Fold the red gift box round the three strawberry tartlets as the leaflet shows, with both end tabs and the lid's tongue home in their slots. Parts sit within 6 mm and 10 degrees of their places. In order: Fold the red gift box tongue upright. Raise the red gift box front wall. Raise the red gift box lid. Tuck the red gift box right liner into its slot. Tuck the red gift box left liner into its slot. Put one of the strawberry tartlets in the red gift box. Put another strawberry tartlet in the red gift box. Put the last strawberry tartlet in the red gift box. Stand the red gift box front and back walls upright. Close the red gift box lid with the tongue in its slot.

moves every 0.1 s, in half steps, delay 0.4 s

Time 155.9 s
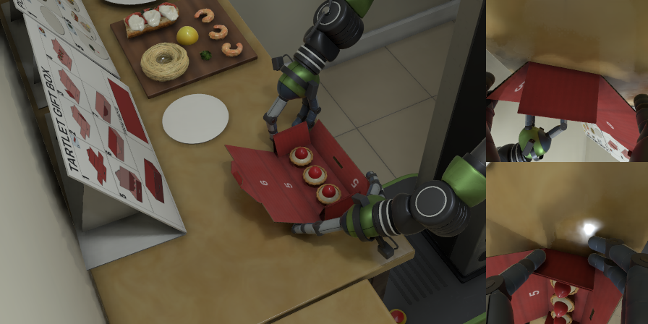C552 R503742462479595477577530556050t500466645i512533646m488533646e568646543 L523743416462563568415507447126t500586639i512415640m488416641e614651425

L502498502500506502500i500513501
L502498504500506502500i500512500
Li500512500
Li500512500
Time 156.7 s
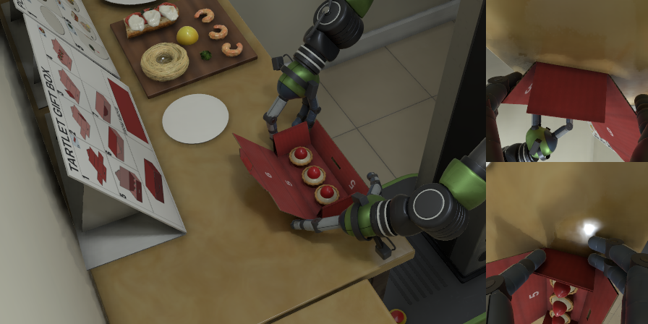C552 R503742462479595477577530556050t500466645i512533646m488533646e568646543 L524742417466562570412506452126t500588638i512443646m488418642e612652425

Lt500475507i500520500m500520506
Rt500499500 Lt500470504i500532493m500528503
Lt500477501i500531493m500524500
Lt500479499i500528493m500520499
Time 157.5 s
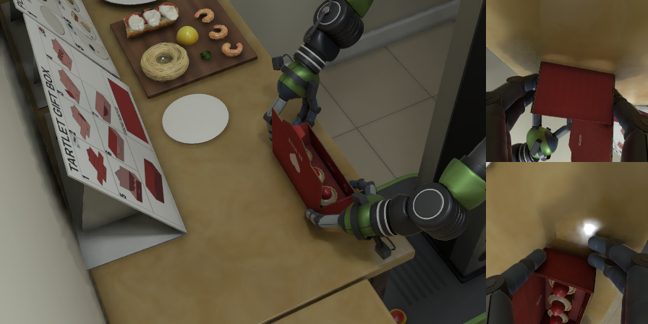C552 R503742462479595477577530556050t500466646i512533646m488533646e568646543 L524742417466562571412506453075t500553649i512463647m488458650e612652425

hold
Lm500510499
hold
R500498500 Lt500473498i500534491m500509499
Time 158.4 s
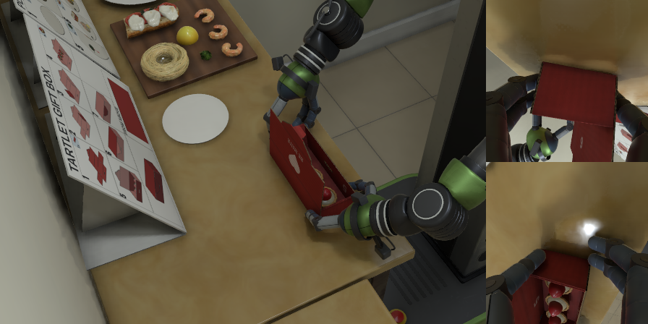C552 R503742462479595477577530556050t500465646i512533646m488533646e568646543 L524742417467563570412506453074t500554645i512465647m488462648e612652425

R449416485530520468500 Lt500478500i500531493m500505500
R455428483528516470500
R473452488
hold
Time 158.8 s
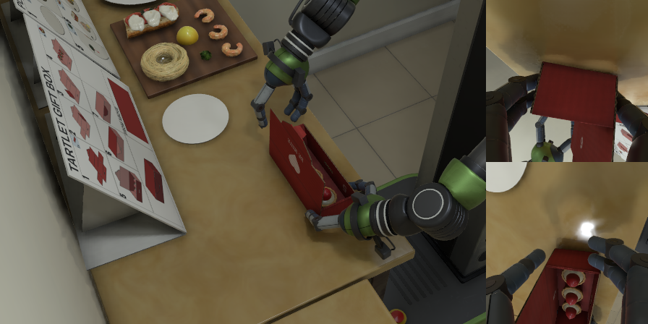C552 R497731463485598485584521550050t500465646i512533646m488533646e571646542 L524742417467563571412506453074t500554645i512465647m488462648e612652425

hold
hold
hold
hold
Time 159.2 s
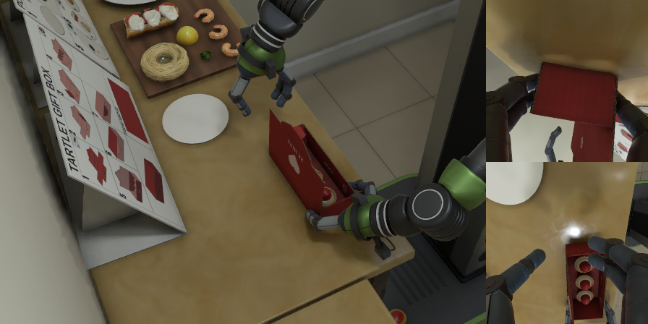C552 R491720461499600499590501544050t500465646i512533646m488533646e565650532 L524742417467562571412507453074t500554645i512464647m488461648e612652425

Rt500495501i500505502m500505502
Rt500483503i500518504m500518504
Rt500473502i500529502m500531502
Rt500468499i500530500m500533499 Li500530493m500504500
Ri500526497m500524497
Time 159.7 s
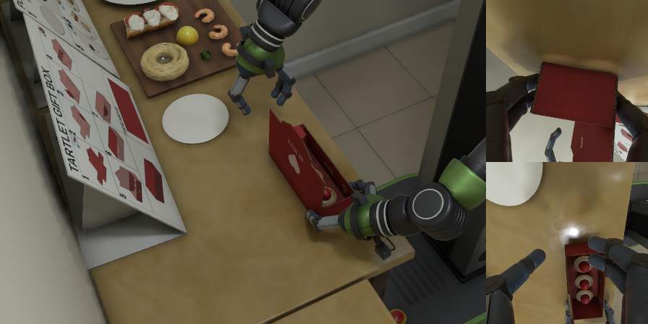C552 R491720461499600500590501544050t500465646i512533646m488533646e565650531 L524742417467562571412506453074t500554645i512465647m488461648e612652425

Rt500485497m500514497
Rt500493498m500506498
hold
R500498498t500502499i500497499m500498499
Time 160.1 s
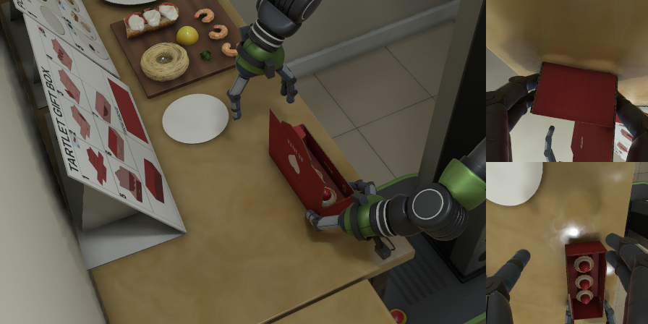C552 R491720461499600500590501544102t500440649i512559650m488560650e565650531 L524742417467562571412506453074t500554645i512465647m488461648e612652425

R509500478t500512500i500488500m500489500
R521500453500500498500m500489500
R532500434t500511500i500490500m500489500
R536498426t500511499i500490499m500490499
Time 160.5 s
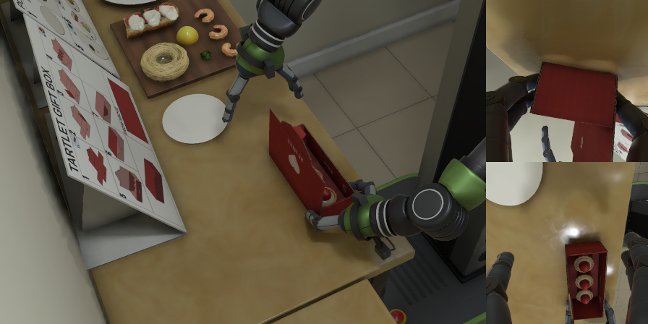C552 R491720461499600500590501544126t500426646i512574647m488574647e565650531 L524742417467562571412506453074t500554645i512465647m488461648e612652425

R534498424500498500500t500511500i500490500m500489500 Li500529493
R536500426t500511500i500490500m500489500
R536500426t500512497i500489499m500488499
R540498428t500512494i500489497m500489496
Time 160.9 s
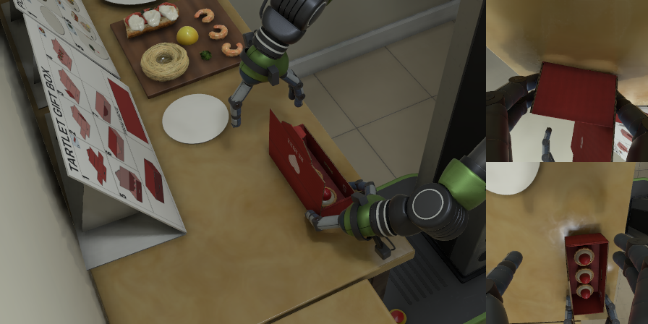C552 R494720455500600500590500544107t500438646i512562647m488562647e561651531 L524742417467562571412506453074t500554645i512465647m488461648e612652425

R546498431t500513488i500489492m500488490
R550498437t500513486i500487485m500487485
R550498461t500511490i500488487m500489488
R549498489t500506495i500489492m500490493
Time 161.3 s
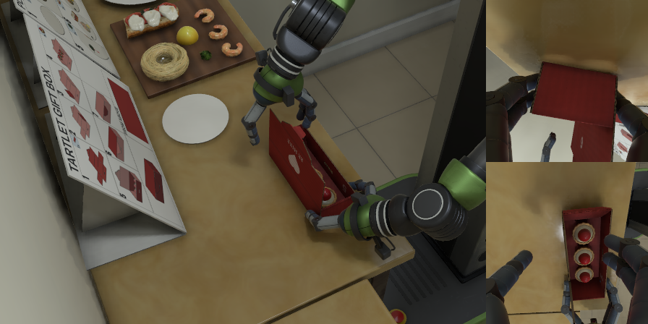C552 R499720442500600500589500545081t500451645i512549647m488549647e554653526 L524742417467562571412507453074t500554645i512465647m488461648e612652425

R549502515i500497497m500497498
R555506525t500503499i500497499m500496499
R556516531t500504499i500498499m500498499
R554524529t500507497i500495498m500496498
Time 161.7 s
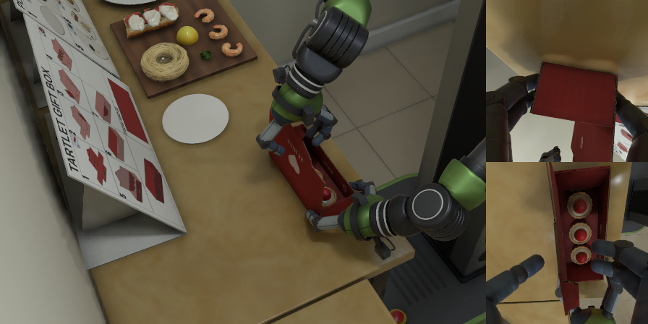C552 R507720432500600500589500545047t500468631i512533634m488532633e549654521 L524742417467562571412507453074t500554645i512465647m488461648e612652425

R549534527t500510496i500493498m500494498
R545540523t500501500i500500501m500500501
R537544518i500502501
R531546516t500495502
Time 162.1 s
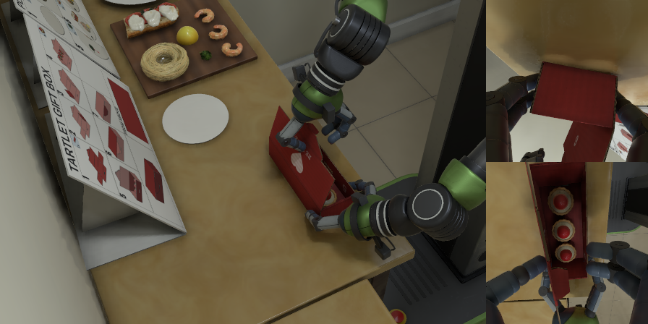C552 R516721434500600500589500545040t500471630i512528631m488527630e549653526 L524742417467562571412506453074t500554645i512465647m488461648e612652425

R522546509t500496502
R514544507
R502532500502500496500
R490516495502500492500m500499499
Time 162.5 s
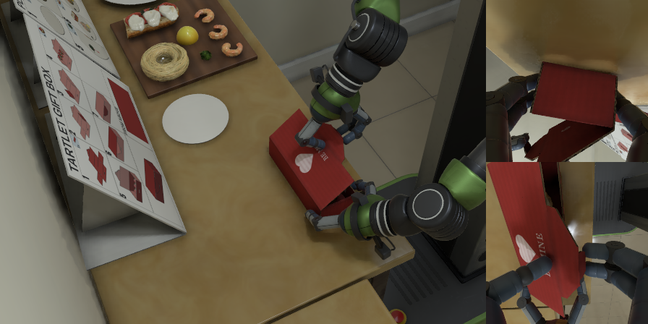C552 R523727438500600500589500545033t500475628i512525631m488525630e548652530 L524742417467562571412506453074t500554645i512465647m488461648e612652425

R481504489500500496500
R475500487498498504500t500499501i500498499 Li500528494m500503500
R479500489498498508500t500499501i500497499
hold
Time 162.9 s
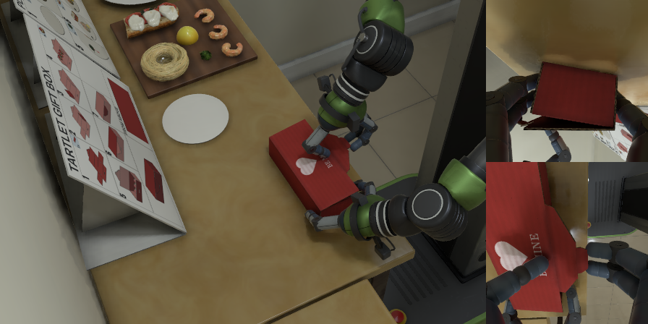C552 R526734440500600500589500545038t500472630i512528631m488527631e548652530 L524742417467562571412507453074t500554645i512465647m488461648e612652425

Ri500497499
Ri500497499 Lt500479500m500502500
Ri500497499m500499499
R500500500
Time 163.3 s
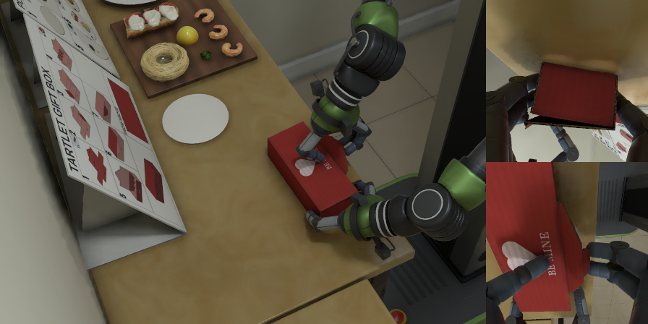C552 R523734438500600500589500545037t500473630i512528631m488527631e548653528 L524742417466562571412507452074t500554645i512465648m488461649e612652425

Ri500497499
Rm500499500
hold
Rt500497501
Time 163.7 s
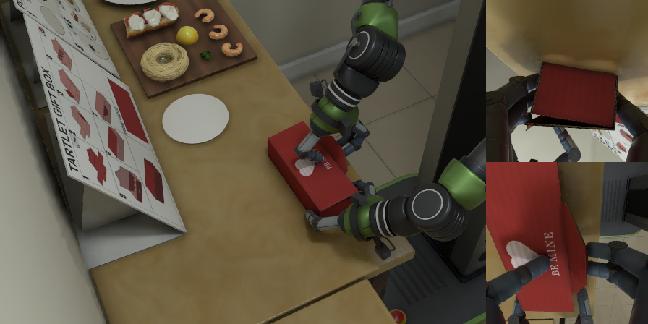C552 R522734438498600500589502545036t500473629i512527631m488526630e548653527 L524742417466562571412507452075t500555645i512465648m488461649e612652425

Rm500500501
hold
Ri500499499
hold
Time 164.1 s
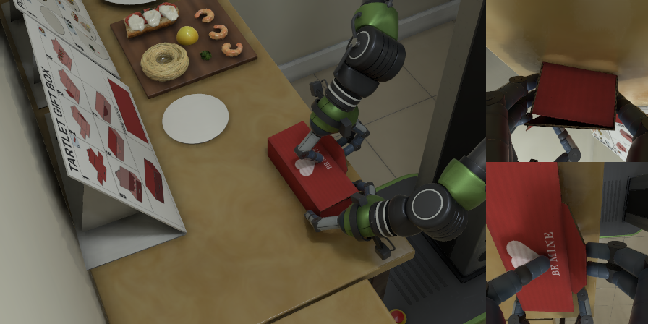C552 R522734438498600499589502545035t500473629i512526631m488526630e548653527 L524742417466562571412507452075t500555645i512465648m488461649e612652425

R502500502
R512502507502500496500
R519502511505498490500
R521502511509498480500
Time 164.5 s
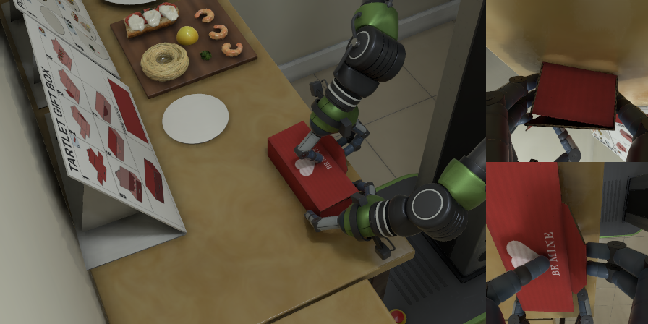C552 R522734438498600499589502545036t500473629i512525631m488526631e548653527 L524742417466562571412507452075t500555645i512465648m488461649e612652425

R518498509514498471500 Lm500504499
R508494504518500465500t500501500i500500501 Lt500478499i500529493
R498490498520500463500
R484492491516500471500t500502500i500501500
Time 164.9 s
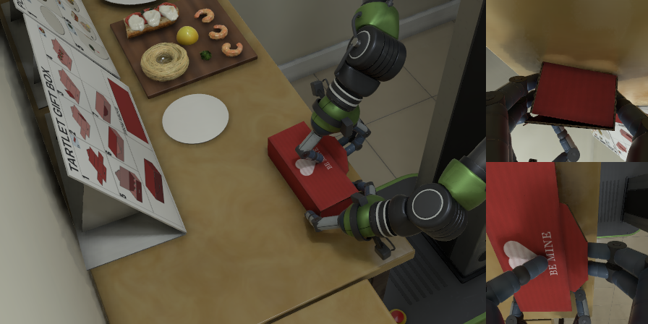C552 R524735438500600500589500546038t500471630i512525630m488526631e548653528 L524742417466562571412507452075t500554645i512465648m488461649e612652425

R475494487i500501500
R477496489 Lt500479500i500528494m500502500
hold
hold
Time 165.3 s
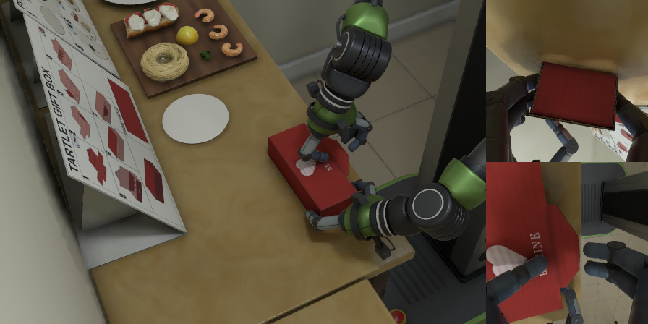C552 R526734439518598509587480545037t500471630i512525631m488526631e549653524 L524742417466562571412506453074t500554645i512465648m488461648e612652425

hold
hold
R502502500493500510500
R500504500489500519500
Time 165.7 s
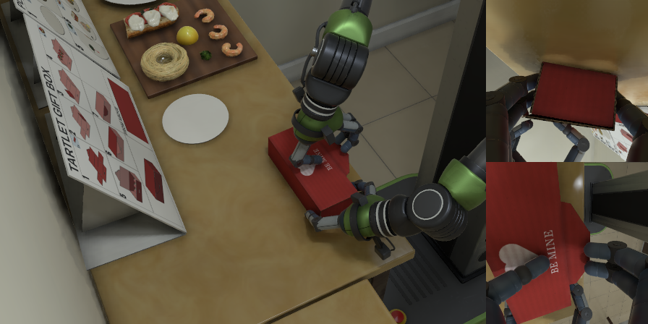C552 R522733438525596513585472544036t500473630i512526630m488526631e548654518 L524742417467562571412507453075t500554645i512464648m488461648e612652425

R500506502486500527500t500499499
R500506502484502531500
R502510502480502537500
R504512504477502545500
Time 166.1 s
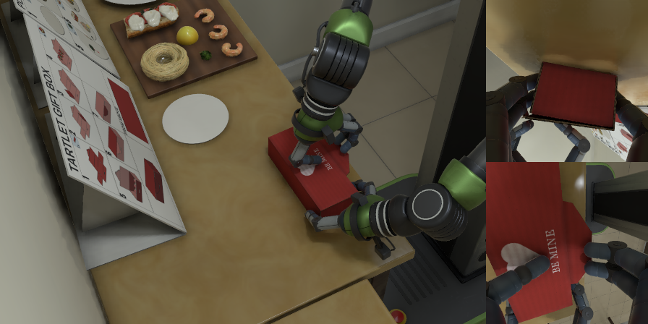C552 R522733437523597512586475545036t500473630i512526631m488526631e548654518 L524742417467562571412507453075t500554645i512464648m488461648e612652425

R506514502477500545500
R508512502478500543500t500501500m500501499
R506512502480500539500
R504512502480500537500
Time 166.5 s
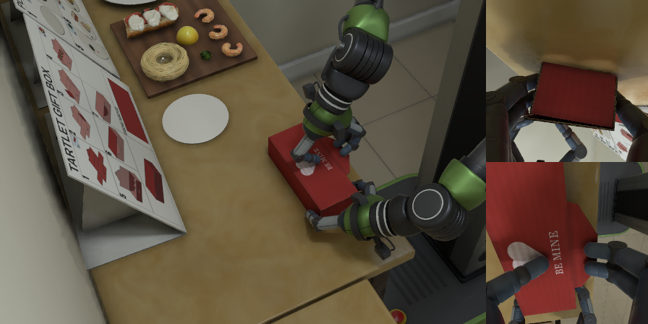C552 R522735437504600502589496545037t500472629i512526631m488526631e549653525 L524742417466562571412506453075t500554645i512464648m488461648e612652425

R502512500482500533500
R500510500484500527500m500501501
R498508498489500519500
R496506498493500514500
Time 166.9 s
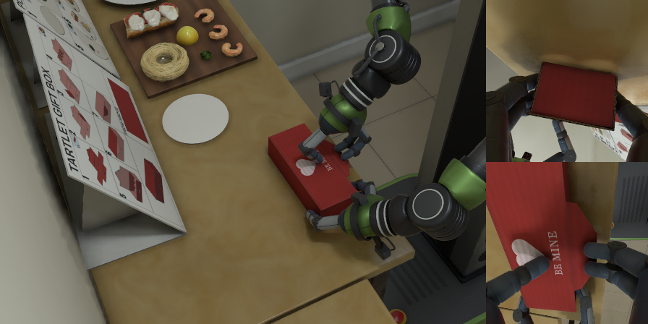C552 R522737437479597490587523544036t500473629i512525630m488526630e546652530 L524742417466562571412506453075t500554645i512464648m488461648e612652425

R496502498500500504500i500502502
R496500500502500496500
hold
R498500500m500499500
